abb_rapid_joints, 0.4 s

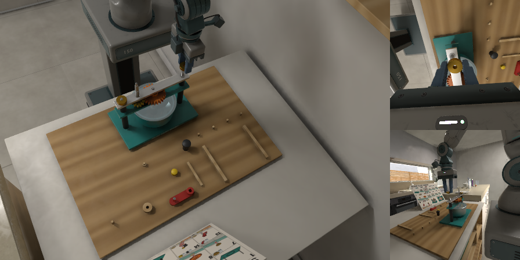R joints 9 6 14 131 -2 43 -83, 402 24 230, 0 0 -100, 100 -1 0, 29. Torso joints 579. Base. Camera 927 -333 954, -38 33 -87, 50 86 11
MoveAbsJ [9.3,5.9,13.9,131.2,-2.0,43.1,-83.3], vmax, fine, tool0;
g_MoveTo 29.0;
Set_torso [579.0];
Set_base [0.0,0.0,0.0];

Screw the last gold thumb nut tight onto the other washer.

MoveAbsJ [9.4,7.3,14.1,133.7,-2.7,39.1,-86.4], vmax, fine, tool0;
g_MoveTo 0.3;
